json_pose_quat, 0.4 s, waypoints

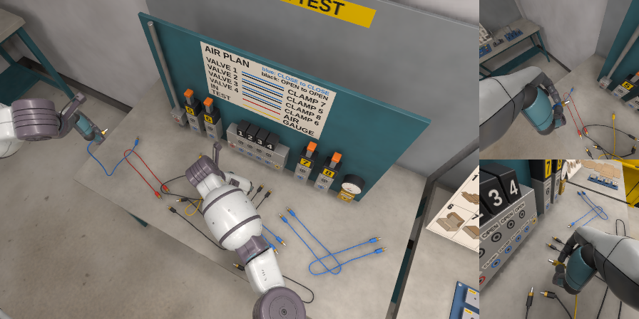R 851 -85 880, 29 25 -92, 10 -97 -23, 0, tips 25 44 133, 27 70 136, 9 56 78. L 682 286 1180, 19 -31 -93, -33 -91 24, 0, tips 25 -43 134, 28 -69 136, 9 -55 79. Base. Camera 468 -347 1949, 40 25 -88, 49 -87 -3
{"right": {"position": [0.851, -0.085, 0.880], "rotation": [0.122, -0.980, -0.032, -0.153], "gripper": 0.000, "thumb": [0.025, 0.044, 0.133], "index": [0.027, 0.070, 0.136], "middle": [0.009, 0.056, 0.078]}, "left": {"position": [0.682, 0.286, 1.180], "rotation": [0.140, 0.971, -0.152, 0.118], "gripper": 0.000, "thumb": [0.025, -0.043, 0.134], "index": [0.028, -0.069, 0.136], "middle": [0.009, -0.055, 0.079]}, "base": [0.000, 0.000, 0.000]}

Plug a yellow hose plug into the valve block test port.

{"right": {"position": [0.888, -0.143, 0.877], "rotation": [0.150, -0.977, -0.010, -0.148], "thumb": [0.025, 0.050, 0.131], "index": [0.028, 0.065, 0.133], "middle": [0.009, 0.056, 0.079]}, "left": {"position": [0.683, 0.286, 1.180], "rotation": [0.140, 0.971, -0.152, 0.117], "thumb": [0.025, -0.046, 0.131], "index": [0.029, -0.065, 0.134]}}
